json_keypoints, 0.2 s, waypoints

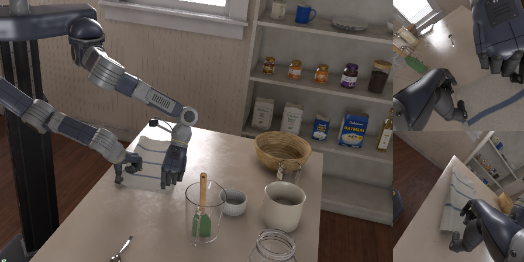R 441 226 31, 3 8 -100, -57 82 5, 26, tips 16 19 106, 16 75 107, 6 44 75, -10 40 66, -21 39 60. L 518 335 29, -13 -6 -99, -80 60 7, 26, tips 16 -19 107, 16 -75 108, 6 -44 74, -10 -40 67, -21 -39 60. Camera 1602 -218 904, -75 46 -48, 48 87 7
{"right": {"points": [437.6, 215.9, 150.2, 454.4, 206.8, 29.5, 428.1, 244.4, 31.7], "thumb": [16.3, 18.6, 106.4], "index": [16.2, 75.4, 107.3], "middle": [6.4, 43.6, 74.8], "ring": [-9.7, 40.2, 66.5], "little": [-20.7, 38.9, 59.7]}, "left": {"points": [533.9, 342.3, 148.2, 500.0, 348.7, 31.1, 536.4, 321.1, 27.9], "thumb": [16.0, -18.7, 106.8], "index": [16.2, -75.3, 107.7], "middle": [6.4, -43.8, 74.2], "ring": [-9.8, -40.0, 66.5], "little": [-21.2, -39.4, 59.7]}}

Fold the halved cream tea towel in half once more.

{"right": {"points": [437.8, 215.7, 127.3, 454.5, 206.7, 6.6, 427.9, 243.9, 8.8], "thumb": [16.4, 19.4, 105.9], "index": [16.2, 75.0, 106.9], "middle": [6.4, 43.6, 75.0], "ring": [-9.8, 40.3, 66.8], "little": [-21.2, 39.0, 59.9]}, "left": {"points": [533.2, 336.0, 125.3, 499.4, 342.6, 8.0, 536.0, 315.0, 4.9], "thumb": [16.0, -18.3, 107.5], "index": [16.2, -75.7, 107.5], "middle": [6.4, -43.8, 74.3], "ring": [-9.8, -40.0, 66.6], "little": [-21.0, -39.4, 59.8]}}
